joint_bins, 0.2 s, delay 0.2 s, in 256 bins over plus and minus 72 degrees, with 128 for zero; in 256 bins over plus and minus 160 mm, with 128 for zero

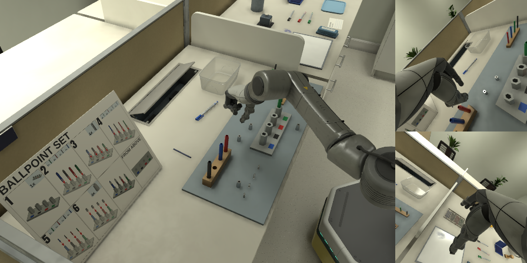R joints 64 76 -30 103 -105 89 -143, 604 -318 417, 0 0 -100, 100 0 0, 104, tips 9 -10 133, 25 112 135, 7 113 135, -11 113 131. L joints 31 66 -33 112 63 -55 15, 649 339 164, 5 -4 -100, -86 50 -7, 10, tips 15 -32 134, 17 -70 135, 7 -47 80, -11 -44 72. Torso joints 711. Base. Camera 394 1126 865, 33 -65 -69, -89 -46 1

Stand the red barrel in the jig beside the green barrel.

128 128 128 128 128 128 128 255 128 128 128 128 128 128 128 128 128 128 128 128 128 128 128 123 131 130 122 25 128 128 128 128 128 128 128 128 128 128 128 128 128 128 128 128
